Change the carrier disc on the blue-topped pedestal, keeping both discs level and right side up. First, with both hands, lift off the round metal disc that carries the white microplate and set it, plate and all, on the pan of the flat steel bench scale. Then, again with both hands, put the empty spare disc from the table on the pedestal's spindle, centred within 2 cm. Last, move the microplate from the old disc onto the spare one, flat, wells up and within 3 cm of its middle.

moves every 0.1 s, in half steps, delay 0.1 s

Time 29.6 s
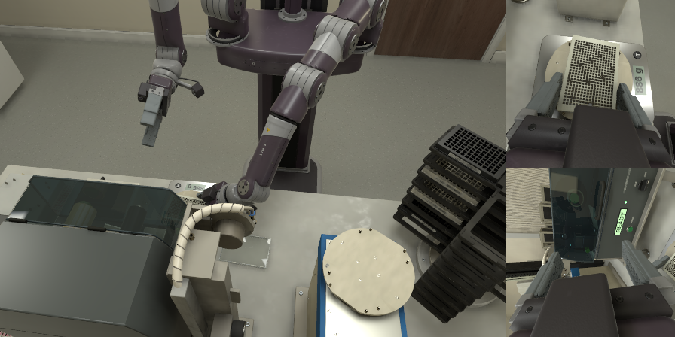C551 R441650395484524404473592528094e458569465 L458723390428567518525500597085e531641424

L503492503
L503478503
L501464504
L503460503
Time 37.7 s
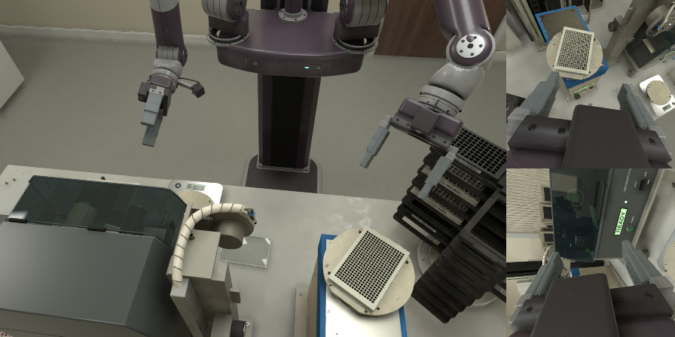C551 R441649395484524404473592528094e458569465 L558629342450567444425500566094e581564439

hold
hold
hold
hold
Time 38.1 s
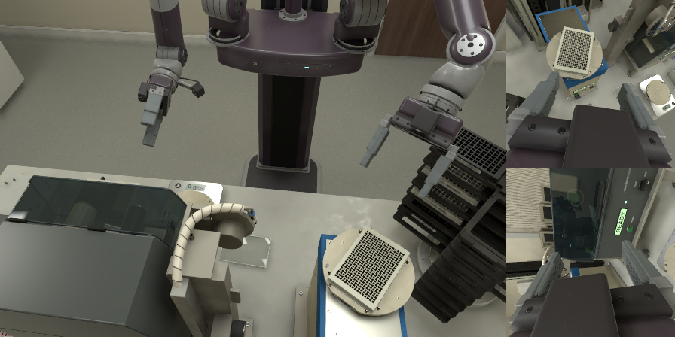C551 R441649395484524404473592528094e458569465 L558629342450567444425500566094e581564439

hold
hold
hold
hold
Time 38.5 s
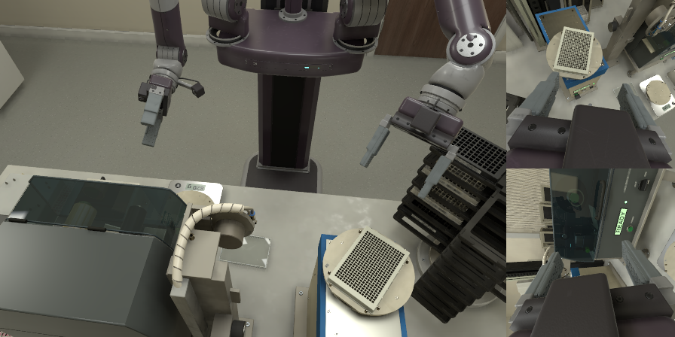C551 R441649395484524404473592528094e458569465 L558629342450567444425500566094e581564439

done
